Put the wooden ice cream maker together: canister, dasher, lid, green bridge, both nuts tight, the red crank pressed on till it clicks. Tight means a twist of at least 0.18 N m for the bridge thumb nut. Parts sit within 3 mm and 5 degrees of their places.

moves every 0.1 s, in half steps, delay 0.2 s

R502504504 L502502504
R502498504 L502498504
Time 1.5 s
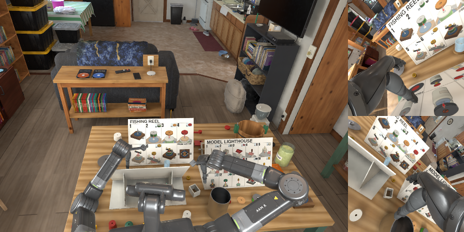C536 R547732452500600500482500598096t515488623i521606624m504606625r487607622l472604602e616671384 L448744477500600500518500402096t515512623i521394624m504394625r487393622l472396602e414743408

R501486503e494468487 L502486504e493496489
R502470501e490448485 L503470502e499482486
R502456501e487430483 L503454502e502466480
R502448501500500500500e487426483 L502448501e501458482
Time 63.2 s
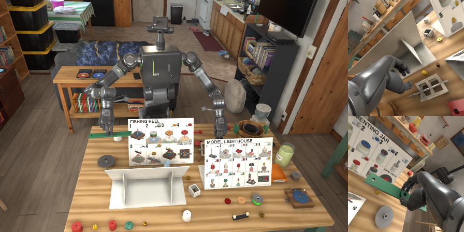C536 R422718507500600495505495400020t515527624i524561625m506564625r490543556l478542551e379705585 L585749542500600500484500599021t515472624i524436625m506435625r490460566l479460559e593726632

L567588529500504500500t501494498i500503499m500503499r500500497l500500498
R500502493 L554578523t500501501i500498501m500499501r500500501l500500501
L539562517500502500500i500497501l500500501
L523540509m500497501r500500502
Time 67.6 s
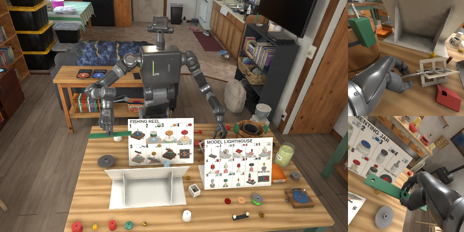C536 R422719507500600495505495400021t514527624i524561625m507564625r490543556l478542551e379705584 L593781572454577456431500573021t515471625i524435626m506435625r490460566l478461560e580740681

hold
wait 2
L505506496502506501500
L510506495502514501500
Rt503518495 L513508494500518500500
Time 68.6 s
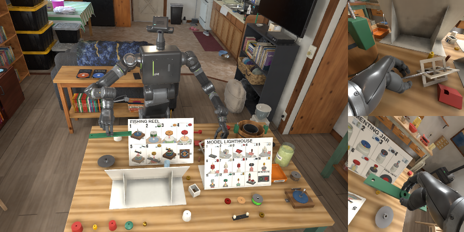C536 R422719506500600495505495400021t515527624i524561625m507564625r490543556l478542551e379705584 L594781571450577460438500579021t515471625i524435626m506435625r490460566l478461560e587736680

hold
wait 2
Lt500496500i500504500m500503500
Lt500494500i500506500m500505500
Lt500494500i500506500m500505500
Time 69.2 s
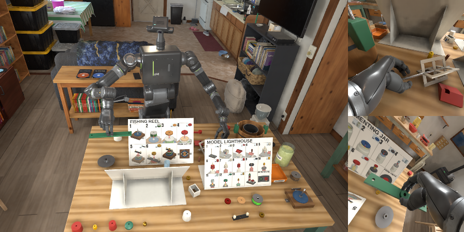C536 R422719507500600495505495400021t515527624i524561625m507564625r490543556l478542551e379705584 L595781571449577461440500580021t515471625i524435626m506435625r490460566l478461560e589735679

Lt500495500i500506500m500505500
Lt500495500i500506500m500505500
Lt500495500i500506500m500505500
Lt500499500m500505500
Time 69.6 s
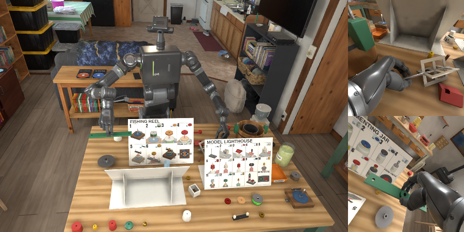C536 R422719506500600495505495400021t515527624i524561625m507564625r490543556l478542551e379705584 L595781571449577461440500580009t515465625i524442626m506441625r490460566l478461560e589735679

Li500501499m500505500
Lt500494498i499505498m500501499
Lt500490497i499505498r500500497l500499498
Lt500491498i499505499m500500499l501500497
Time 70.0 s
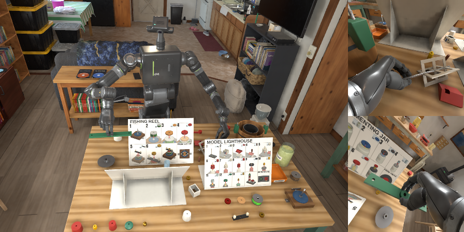C536 R422719506500600495505495400021t515527624i524561625m507564625r490543556l478542551e379705584 L595781571449577461440500580004t515465625i524445626m506446626r490460566l478461560e589735679

Lt500493498r500500497l501500497
Lm500502499r500499498l500500498
Lr500499498l500499498
L502504497
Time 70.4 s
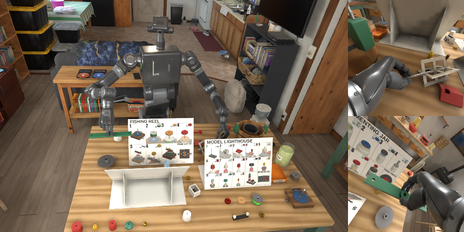C536 R422719506500600495505495400021t515527624i524561625m507564625r490543556l478542551e379705584 L595781571449577461440500580002t515463625i525445627m506445625r490460563l479461557e589735679

L500500496503500499500
L499492495504500498500t501493498r500499499
L495484492503500495500
L493474489505500491500i498506498l500500499
L488464486509500489500r500500499
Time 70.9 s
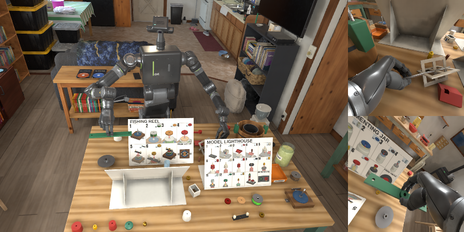C536 R422719506500600495505495400021t515527624i524561625m507564625r490543556l478542551e379705584 L595780571449578462440499580002t515463625i525445626m506445625r490459561l479460555e589735679

L484452481511500486500
L478446478512500484500
L472440473514500481500
L466438468518498478500
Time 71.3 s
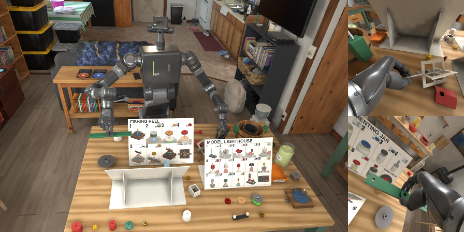C536 R422719507500600495505495400021t515527624i524561625m507564625r490543556l478542551e379705584 L592773569455583466440500580002t515463625i524445626m506445625r490458560l478460554e589736677

L461438465519498476500
L457440460519500476500
L452442459519500476500
L451444457519500476500
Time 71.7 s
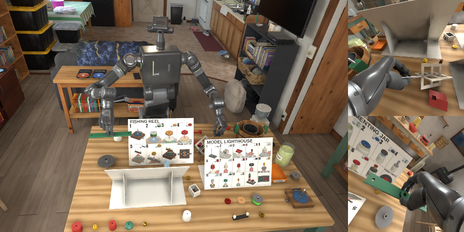C536 R422719506500600495505495400021t515527624i524561625m507564625r490543556l478542551e379705584 L586761564467591475439500579001t515463625i524446626m506445625r490459560l478460554e589737667

L451444457519500476500t501493498i500503499m500502499
L453446458519500476500
L456450461518500478500
L461456465516500482500
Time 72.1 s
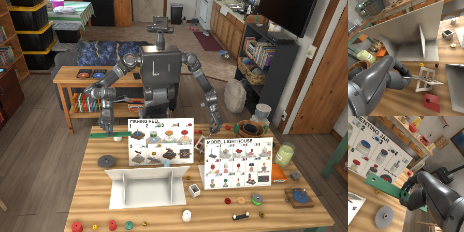C536 R422719506500600495505495400021t515527624i524561625m507564625r490543556l478542551e379705584 L577750557483598487439500579000t515462625i524448626m506445625r490459560l478460554e588736649

L471462471512500484500m500504498
L478470478509500489500m500503499
L486478485507502492500
L493486489505502496500
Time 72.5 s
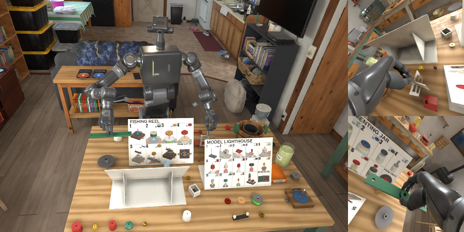C536 R422719506500600495505495400021t515527624i524561625m507564625r490543556l478542551e379705585 L570740552496600497439500579000t516460624i524448626m506445625r490459560l478460554e585732632

hold
L501500494
hold
hold
